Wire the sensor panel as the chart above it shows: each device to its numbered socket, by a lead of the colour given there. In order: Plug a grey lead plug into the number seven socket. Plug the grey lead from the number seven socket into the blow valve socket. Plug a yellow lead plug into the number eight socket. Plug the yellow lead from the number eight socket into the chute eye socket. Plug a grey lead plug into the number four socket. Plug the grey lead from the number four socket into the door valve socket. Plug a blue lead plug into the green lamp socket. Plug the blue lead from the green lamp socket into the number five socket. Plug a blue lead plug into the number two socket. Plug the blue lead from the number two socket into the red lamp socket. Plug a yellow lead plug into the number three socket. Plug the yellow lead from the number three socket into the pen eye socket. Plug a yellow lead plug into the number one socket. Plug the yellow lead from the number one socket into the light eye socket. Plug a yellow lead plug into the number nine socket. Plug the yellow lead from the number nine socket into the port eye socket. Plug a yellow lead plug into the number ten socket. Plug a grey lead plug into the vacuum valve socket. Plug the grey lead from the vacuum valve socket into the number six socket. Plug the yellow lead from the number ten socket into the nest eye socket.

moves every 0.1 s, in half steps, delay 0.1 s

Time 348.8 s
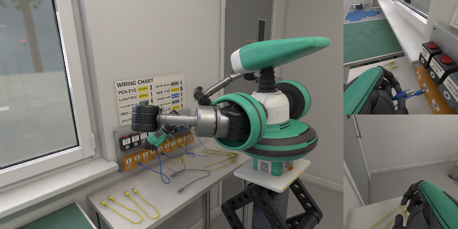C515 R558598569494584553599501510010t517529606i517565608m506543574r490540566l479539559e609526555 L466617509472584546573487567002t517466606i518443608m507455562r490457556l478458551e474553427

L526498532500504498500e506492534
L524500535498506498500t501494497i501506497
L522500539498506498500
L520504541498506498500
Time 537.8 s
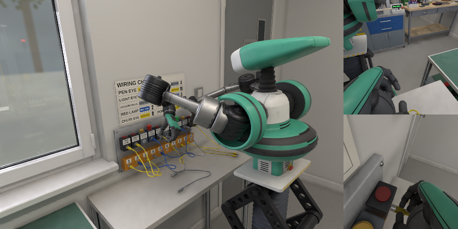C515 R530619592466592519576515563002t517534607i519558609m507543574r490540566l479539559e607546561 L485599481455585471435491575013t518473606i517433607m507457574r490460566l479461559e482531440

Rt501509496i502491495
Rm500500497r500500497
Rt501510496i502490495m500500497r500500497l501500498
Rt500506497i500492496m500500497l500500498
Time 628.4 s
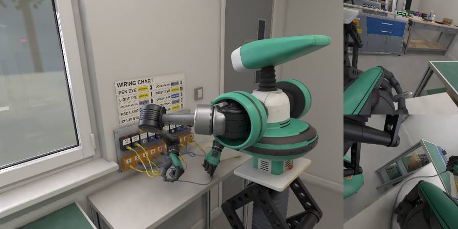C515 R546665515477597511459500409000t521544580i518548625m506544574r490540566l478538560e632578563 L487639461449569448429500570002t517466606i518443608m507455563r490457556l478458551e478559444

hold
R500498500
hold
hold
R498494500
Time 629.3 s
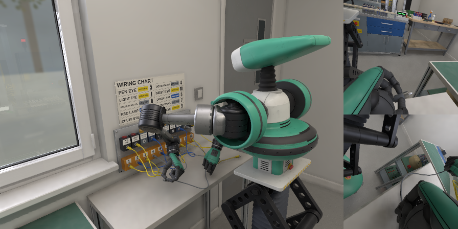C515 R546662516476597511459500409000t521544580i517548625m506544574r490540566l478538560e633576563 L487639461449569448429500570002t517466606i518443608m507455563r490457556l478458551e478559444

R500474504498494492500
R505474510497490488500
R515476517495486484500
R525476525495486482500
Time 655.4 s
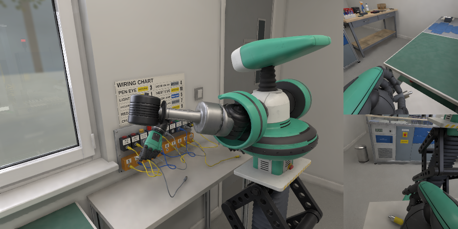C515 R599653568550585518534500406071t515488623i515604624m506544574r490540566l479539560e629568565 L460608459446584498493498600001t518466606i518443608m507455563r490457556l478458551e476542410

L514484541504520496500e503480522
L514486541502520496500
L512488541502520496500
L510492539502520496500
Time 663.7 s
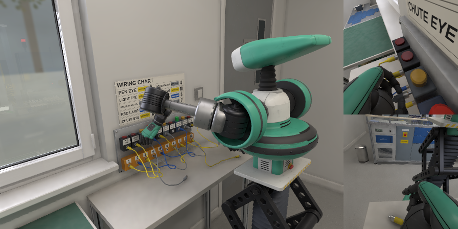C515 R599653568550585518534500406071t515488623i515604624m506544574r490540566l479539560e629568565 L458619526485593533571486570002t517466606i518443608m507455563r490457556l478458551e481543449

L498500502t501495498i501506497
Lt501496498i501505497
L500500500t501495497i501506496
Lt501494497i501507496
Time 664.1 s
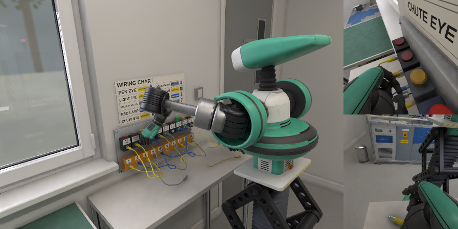C515 R599653568550585518534500406071t515488623i515604624m506544574r490540566l479539560e629568565 L458619526485593533571486570002t517466606i518443608m507455563r490457556l478458551e481543449

Lm500499499
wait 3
Lt501496498i501506497
Lt501497498i501505497
Lm500501501
hold
hold
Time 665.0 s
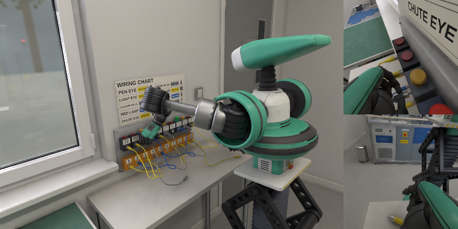C515 R599653568550585518534500406071t515488623i515604624m506544574r490540566l479539560e629568565 L458619526485593533571486569002t517466606i518443608m507455563r490457556l478458551e481543449

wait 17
L498498500
L498496502
hold
L498496502t501496498
L496496504t501495498i501506497
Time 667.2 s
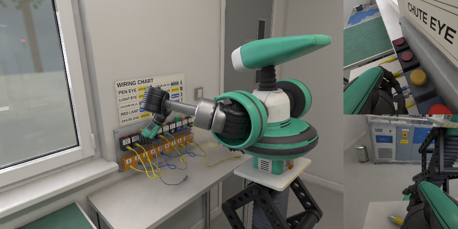C515 R599653568550585518534500406071t515488623i515604624m506544574r490540566l479539560e629568565 L458619526485593533571486570002t517466606i518443608m507455563r490457556l478458551e481543449

Lt502494497i502507496
L496498504t502493497i501508496
L496498504t503492496i502509495m500499499
hold
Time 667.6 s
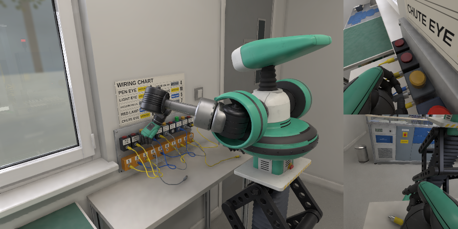C515 R599653568550585518534500406071t515488623i515604624m506544574r490540566l479539560e629568565 L457618527486593533571486570001t516466606i519443608m507455563r490457556l478458551e481543449

hold
hold
hold
hold
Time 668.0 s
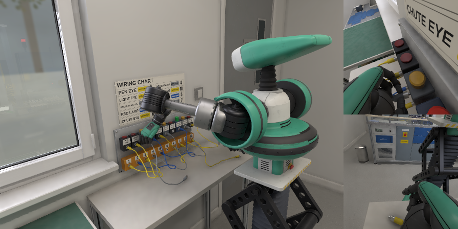C515 R599653568550585518534500406071t515488623i515604624m506544574r490540566l479539560e629568565 L457618527486593533571486569001t517465606i520443608m507455562r490457556l478458551e481543449

hold
hold
hold
hold
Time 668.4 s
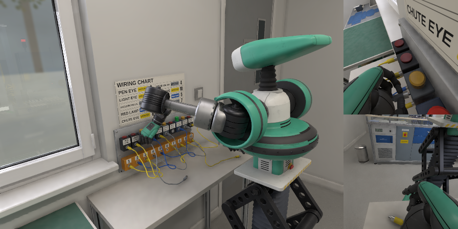C515 R599653568550585518534500406071t515488623i515604624m506544574r490540566l479539560e629568565 L457618527486593533571486569001t517465606i520443608m507455562r490457556l478458551e481543449

hold
hold
hold
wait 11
Lt504492496i501510493
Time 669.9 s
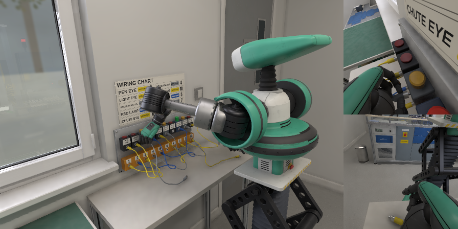C515 R599653568550585518534500406071t515488623i515604624m506544574r490540566l479539560e629568565 L457618527486593533571486570001t517465606i520443608m507455562r490457556l478458551e481543449

L496500504t504485492i502516489m500501501
L496502506t505479488i504520484
L496502506
L494502508t506478487i505522484
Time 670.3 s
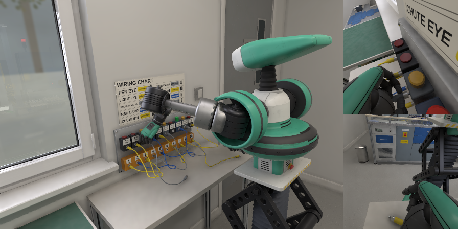C515 R599653568550585518534500406071t515488623i515604624m506544574r490540566l479539560e629568565 L457618527485593533571486569001t517465606i519443608m507455563r490457556l478458551e481543449

hold
L492502508t506478487m500499499
hold
L490502507
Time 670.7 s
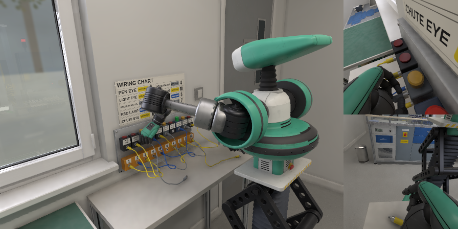C515 R599653568550585518534500406071t515488623i515604624m506544574r490540566l479539560e629568565 L457618527486593533571486569001t517465606i518443609m507455563r490457556l478458551e482543450

L489502509
L489500509
L491500510
L491500510
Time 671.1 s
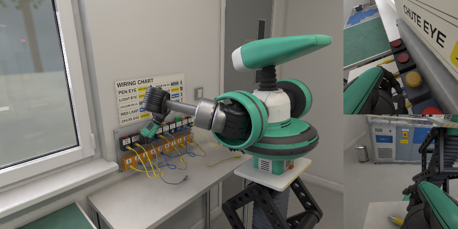C515 R599653568550585518534500406071t515488623i515604624m506544574r490540566l479539560e629568565 L457618528486593533571486569001t517465606i518443609m507455562r490457556l478458551e482543450

hold
L489500509
hold
L489500511
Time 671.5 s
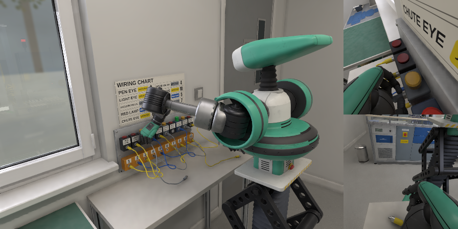C515 R599653568550585518534500406071t515488623i515604624m506544574r490540566l479539560e629568565 L456619528486593533571486569001t517465606i518443609m507455562r490457556l478458551e482543451

L487498511
hold
L498502504t504478486
hold
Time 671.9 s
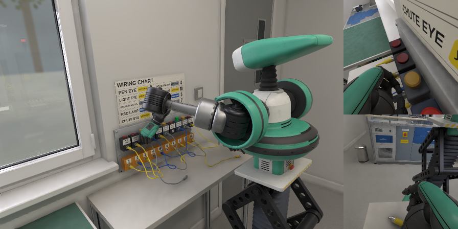C515 R599653568550585518534500406071t515488623i515604624m506544574r490540566l479539560e629568565 L456619528485593533571486569001t517465606i518443609m507455562r490457556l478458551e482543451

L496500504
L496500504
hold
hold
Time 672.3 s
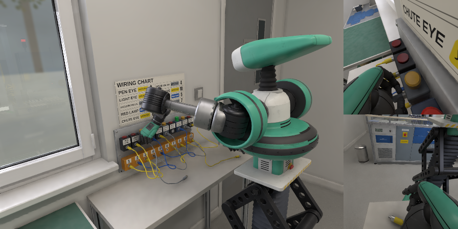C515 R599653568550585518534500406071t515488623i515604624m506544574r490540566l479539560e629568565 L456619528485593533571486569001t517465606i518443609m507455562r490457556l478458551e482543450

hold
hold
hold
hold
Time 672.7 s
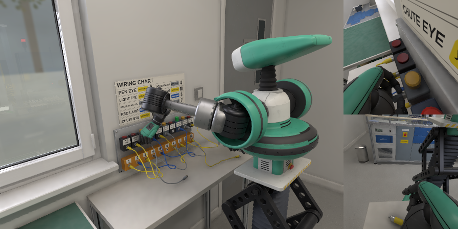C515 R599653568550585518534500406071t515488623i515604624m506544574r490540566l479539560e629568565 L456619528485593533571486569001t517465606i518443609m507455562r490457556l478458551e482543450

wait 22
L498500502
hold
L500500502
L500500500
hold
Lt503480488i505521484
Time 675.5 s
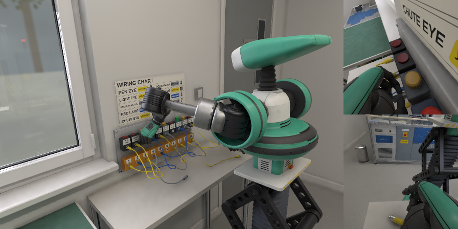C515 R599653568550585518534500406071t515488623i515604624m506544574r490540566l479539560e629568565 L456619528485593533571486569001t517465606i519443609m507455562r490457556l478458551e482543450

Lt503484490i504518487
Lt502488493i503514490m500500499r500499499l500499499
Lt502490495i503512492
Lt501489495
L502500500t502490495
L502500498t501493497i502509494
L504500496t501495498i502507495m500500501
Li501507496l500501501
L504500496i501507495
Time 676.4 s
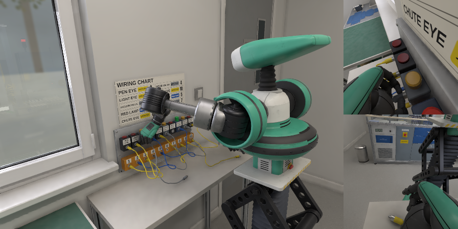C515 R599653568550585518534500406071t515488623i515604624m506544574r490540566l479539560e629568565 L457619528485593533571486569001t517465606i519443609m507455562r490456555l478457550e482543450

Lt500494497i501508495
Lt500493497i502509495l501500500
Lt500492496i502509494
Lt500491496i502510494
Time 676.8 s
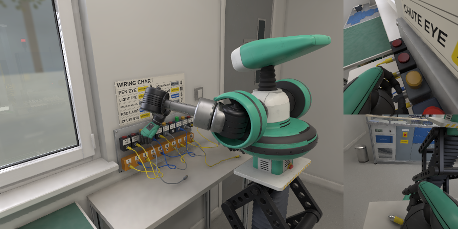C515 R599653568550585518534500406071t515488623i515604624m506544574r490540566l479539560e629568565 L457619528485593533571486569002t518466606i518443609m507455562r490456555l478458551e482543450

hold
L502498498
hold
hold
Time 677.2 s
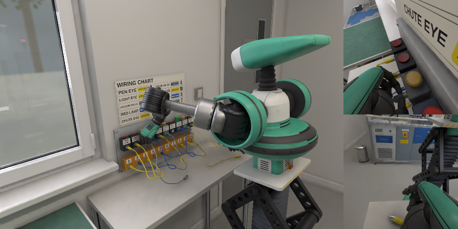C515 R599653568550585518534500406071t515488623i515604624m506544574r490540566l479539560e629568565 L457619528486593533571486569002t518466606i518443609m507455562r490456555l478458551e482543450

hold
hold
Lt500496498i501505497
Lt500501500i500499500
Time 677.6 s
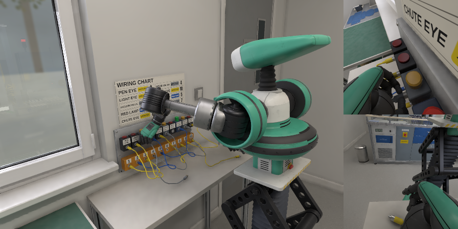C515 R599653568550585518534500406071t515488623i515604624m506544574r490540566l479539560e629568565 L457618528486593533571486569002t518466606i518443609m507455562r490456555l478458551e482543450

hold
Lt500502500i500498500
L500500500t500503501i500498500
Lt500504500i499496500
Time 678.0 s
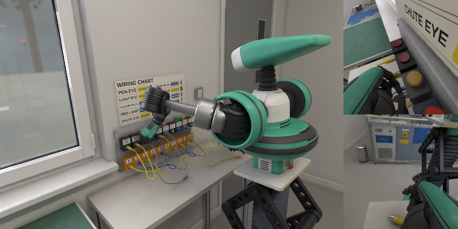C515 R599653568550585518534500406071t515488623i515604624m506544574r490540566l479539560e629568565 L457618527486593533571486569003t518467606i518442609m507455562r490456555l478458551e482543450

Lt500506501i499492499m500501505r500501502l500501501
Lt499503500i499494499m500502507r500503504l501502505
Lt500501500m500502507r500501505l500502504
Lm500501507r500503505l501501506
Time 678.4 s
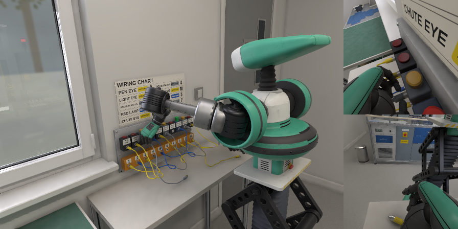C515 R599653568550585518534500406071t515488623i515604624m506544574r490540566l479539560e629568565 L457618528486593533571486570012t518472607i517435608m507456567r490458557l478459552e482543450

Lr500501506
Ll501500504
Ll500500502
Lm499500501r500500502
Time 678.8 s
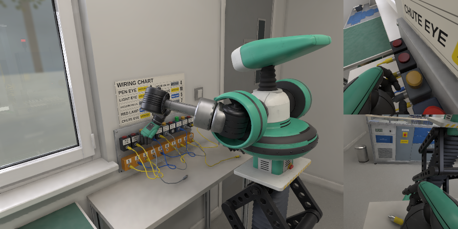C515 R599653568550585518534500406071t515488623i515604624m506544574r490540566l479539560e629568565 L457618528485593533571486570011t518472607i517434608m507457573r490460564l479460558e482543450

hold
hold
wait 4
L502492498
L504484496
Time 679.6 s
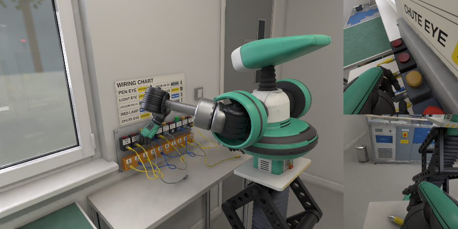C515 R599653568550585518534500406071t515488623i515604624m506544574r490540566l479539560e629568565 L457618528485593533571486570011t518472607i517434608m506457574r490460566l478461559e482543450

L504480494
L504478494
L506476494
L508478494
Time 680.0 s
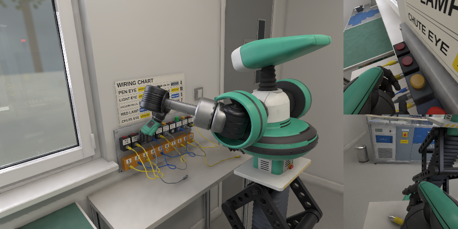C515 R599653568550585518534500406071t515488623i515604624m506544574r490540566l479539560e629568565 L458614527485593533571486569011t518472607i517434608m506457574r490460566l478461559e481541448

L506482492
L504486492
L502492494
hold
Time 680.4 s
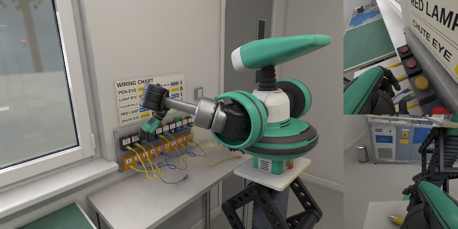C515 R599653568550585518534500406071t515488623i515604624m506544574r490540566l479539560e629568565 L459611525485593533571486569011t518472607i517434608m506457574r490460566l478461559e481539446

hold
hold
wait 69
L506498496t500501500
L512496495502504502500
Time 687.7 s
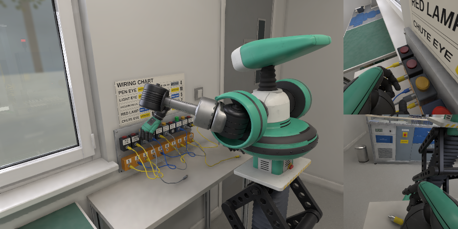C515 R599653568550585518534500406071t515488623i515604624m506544574r490540566l479539560e629568565 L459611525485593533571486570011t518472607i517434608m506457574r490460566l478461559e481539446

L519494491502506504500
L523492487504508504500
L527492485504510504500
L533494482504514504500
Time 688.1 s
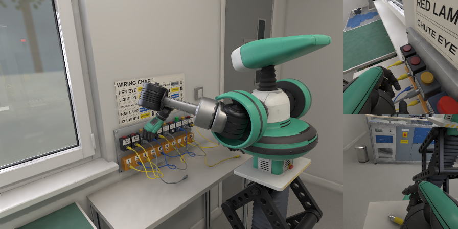C515 R599653568550585518534500406071t515488623i515604624m506544574r490540566l479539560e629568565 L463609523485592536574487566012t518473607i517434608m506457574r490460566l478461559e480538443

L539496480506516506500
L543496480506518508500
L545498483506518508500
L545500485504520506500
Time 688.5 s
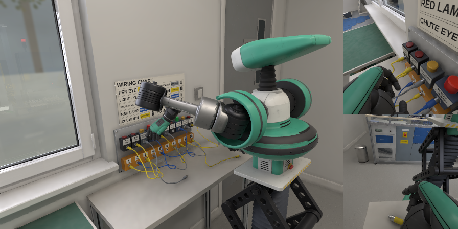C515 R599653568550585518534500406071t515488623i515604624m506544574r490540566l479539560e629568565 L472608519485590541583489555012t518473607i517434608m506457574r490460566l478461559e479536438

L545502487504522506500
L543506486504522506500
L541512486502522506500e499494490
L541518486502524504500
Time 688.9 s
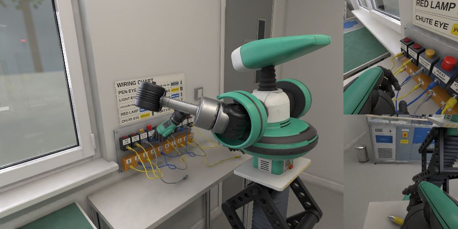C515 R599653568550585518534500406071t515488623i515604624m506544574r490540566l479539560e629568565 L481609516487588546591492541012t518473607i517434608m506457574r490460566l478461559e478536434

L543524488502524504500
L543530488502524506500
L541532492504524506500
L540536494504524504500
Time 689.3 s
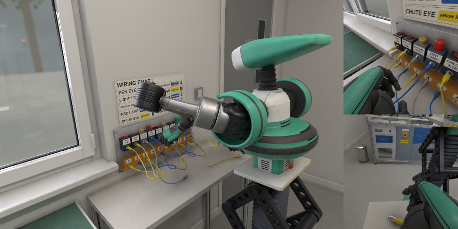C515 R599653568550585518534500406071t515488623i515604624m506544574r490540566l479539560e628568565 L491615514492587549597496524012t518473607i517434608m506457574r490460566l478461559e478536433

L536534496502520504500
L530532496502518504500
L524528497502516504500
L520524499502512502500
